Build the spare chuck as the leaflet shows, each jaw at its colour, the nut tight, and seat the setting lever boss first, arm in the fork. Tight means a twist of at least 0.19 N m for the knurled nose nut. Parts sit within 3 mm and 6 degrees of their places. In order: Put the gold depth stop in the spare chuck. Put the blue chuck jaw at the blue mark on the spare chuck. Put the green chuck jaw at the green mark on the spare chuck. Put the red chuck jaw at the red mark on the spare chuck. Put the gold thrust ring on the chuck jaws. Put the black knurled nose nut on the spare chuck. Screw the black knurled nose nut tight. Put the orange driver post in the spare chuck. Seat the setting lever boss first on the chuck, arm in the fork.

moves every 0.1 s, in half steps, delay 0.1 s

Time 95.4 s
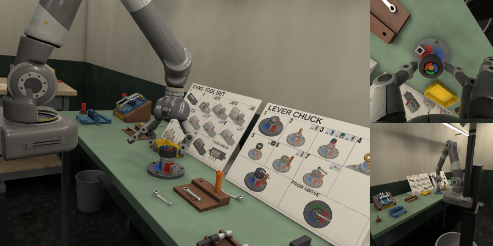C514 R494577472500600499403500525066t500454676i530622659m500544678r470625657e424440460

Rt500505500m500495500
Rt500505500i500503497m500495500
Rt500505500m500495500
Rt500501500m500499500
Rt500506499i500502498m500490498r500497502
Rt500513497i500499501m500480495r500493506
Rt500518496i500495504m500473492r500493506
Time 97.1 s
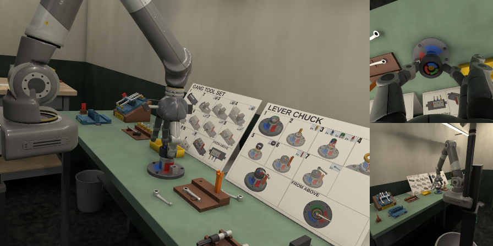C514 R494577472499600500481499598052t500461676i530603673m500536678r470599674e423440462

R498500501500604500500r500496502
R498500501502604499500
R498500501502604499500e493502519
R498500501501604502500
R498500501501604502500
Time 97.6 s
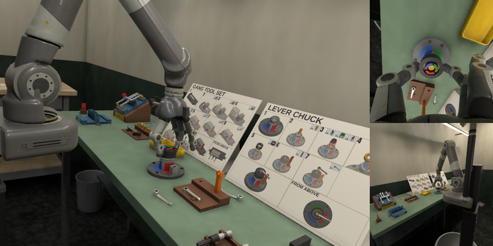C514 R494577472500600501573499569052t500461676i530603673m500536678r470595676e422440466

R498500501502604499500
R499500503502604499500
R499500503500604500500
R499500503500604500500
R499500503500604500500
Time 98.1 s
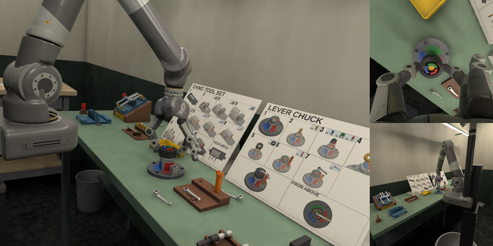C514 R494577472501600501597499475052t500461676i530603673m500537678r470595677e421441471

R499500503500604500500e491508539
R499500503500606500500
R499500503500608500500
R501500502500610500500
R500500500500610500500
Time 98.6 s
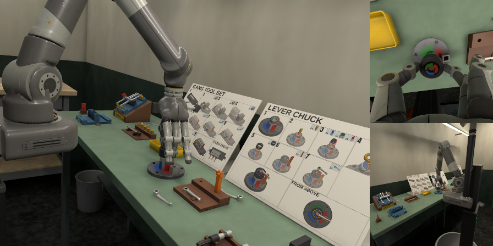C514 R494577472501600500528500404052t500461676i530603673m500537678r470595677e419444482

R500500500499610498500
R500502500500608500500e491538576
R500502500500608500500
R500500500500608500500
R500500500500608500500
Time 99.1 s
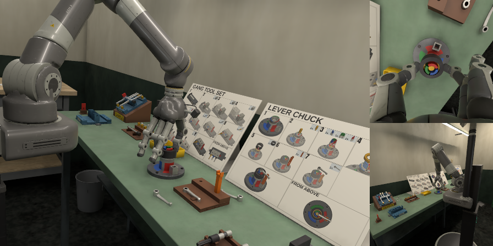C514 R494577472501600499430500429052t500461676i530603673m500537678r470595677e416453500

R500502500500608500500
R500502500500610500500
R497500499500610500500e505566561
R497502499500608500500
R497502499500606500500
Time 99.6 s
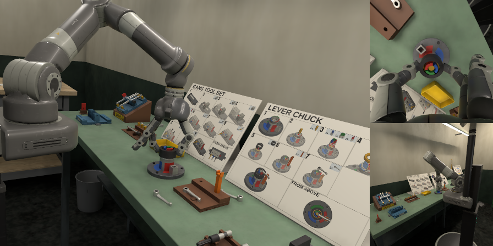C514 R494577472500600499404500526052t500461676i530603673m500537678r470595677e416470520

R497500499501606502500
R497502499501588502500e513578544
R497502499500564500500e513584539
R497500499500536500500e510562527
hold
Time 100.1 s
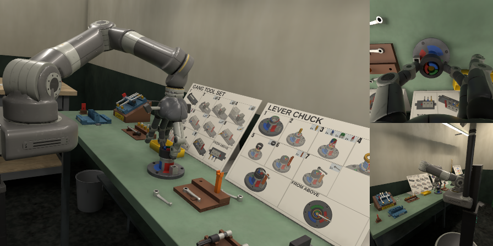C514 R494577472500600499453500588052t500461676i530603673m500536678r470595677e419492534

hold
hold
hold
R497502499501496502500t500512497i500503498m500482496e504510502
R497502499501492502500t500503499i500501499m500496499e505514504
R497500499500490500500t500499500i500501500m500501500e502510503
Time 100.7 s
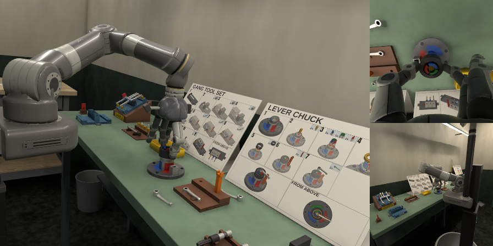C514 R494577472500600500454500589052t500461676i530603673m500536678r470595677e420496535

R497502499500484500500t500498500m500502500e501506502
R499502498500470500500t500497500m500503500
R500500500500456500500t500495500i500504497m500505500r500504498e494458483
R500498500500434500500t500495500i500512492m500506500r500516491
R500498500498416501500i500516488m500504500r500519489
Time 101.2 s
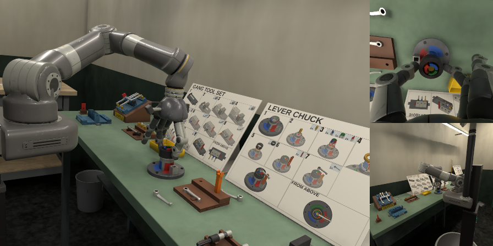C514 R494578472500600500438500579059t500457676i530603673m500539678r470595677e419494534

R500500500498400501500t500498500i500516488r500519488e490424461
R501500502500392500500r500515489
R500498500500388500500i500507494r500512491
R500498500499388498500
R500500500499388498500i500503497
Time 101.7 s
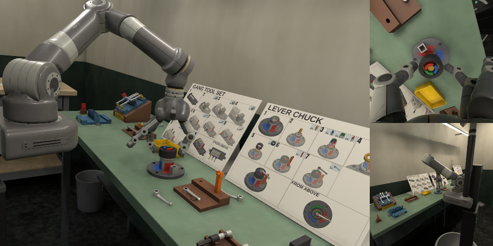C514 R494578472499600499401499489067t500453676i530622660m500544678r470620661e417473523

R500500500500386500500r500501499
R500498500500386500500
R500498500500388500500
R498500501500388500500r500502498
R500500500499388498500
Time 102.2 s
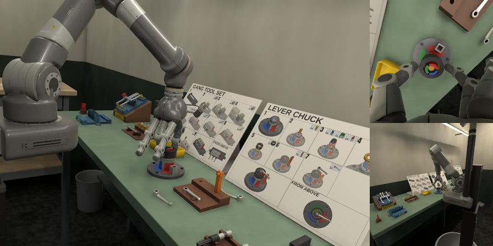C514 R494578472501600499465500406067t500453676i530624657m500544678r470623659e416454503

R499498498499388498500
R499498498500388500500
R500500500500388500500
R500500500500388500500
R498498501500390500500
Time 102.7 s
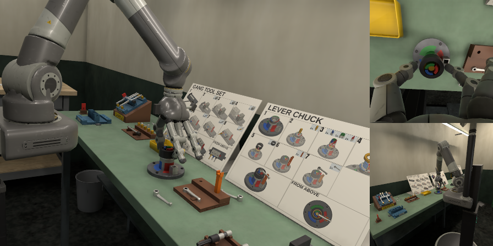C514 R494578472502600500568499427067t500453676i530625657m500544678r470623659e419444483

R500498500500394500500
R500500500498394501500
R500500500498392501500
R499500498500394500500
R499500498500398500500
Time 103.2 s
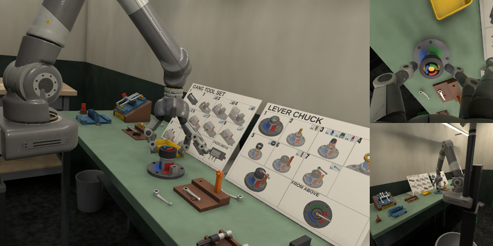C514 R494577472501600501597499523067t500453676i530625657m500544678r470623659e421441472

R500500500500398500500
R500500500500398500500
R502500499500398500500
R502500499500398500500e503500493
R500500500500398500500
